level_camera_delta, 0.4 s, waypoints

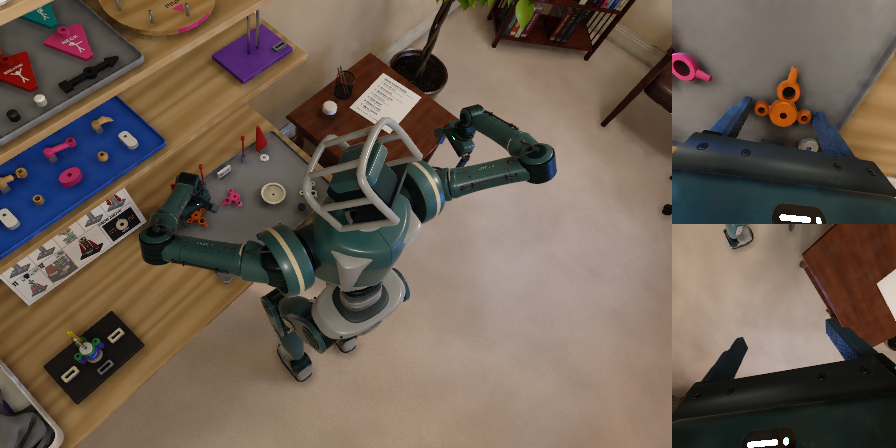R 583 1327 980, 0 100 0, -40 0 92, 110. L -255 1536 793, 0 100 0, -65 0 -76, 86. Base. Camera 1553, 13 88 46, 99 -15 0

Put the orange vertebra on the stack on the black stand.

R500500500 L500500500500500500460 B500500500
